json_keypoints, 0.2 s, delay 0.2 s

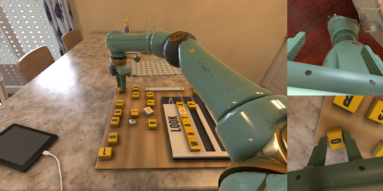R 639 -393 34, 0 1 -100, -98 19 0, 34. L 321 189 315, 0 0 -100, 0 -100 0, 110. Base. Head -45 36. Camera 156 -62 402, 57 -57 -59, -71 -71 0
{"right": {"points": [639.0, -395.0, 154.4, 665.4, -398.4, 34.4, 612.5, -388.2, 34.5]}, "left": {"points": [320.7, 188.5, 434.7, 320.5, 123.7, 314.6, 320.5, 253.7, 314.8]}, "base": [0.0, 0.0, 0.000], "head": [-0.785, 0.628]}

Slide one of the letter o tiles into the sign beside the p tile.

{"right": {"points": [638.7, -394.3, 153.8, 648.6, -394.5, 33.8, 628.9, -390.8, 33.8]}, "left": {"points": [320.4, 188.6, 434.8, 320.2, 123.8, 314.7, 320.2, 253.8, 314.9]}, "base": [0.2, -0.1, 0.000]}
